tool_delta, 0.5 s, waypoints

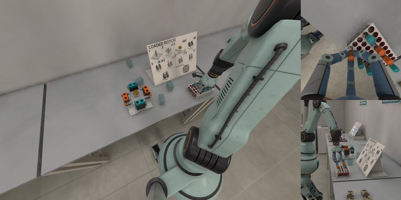R 349 565 403, 0 100 0, 76 0 65, 13, tips 0 -14 147, 14 8 147, -13 7 147. Base. Camera 665, 0 87 50, 100 0 0

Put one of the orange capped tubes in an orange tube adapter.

R500500488500500500487t500512493i484491490m516490490 B500500500
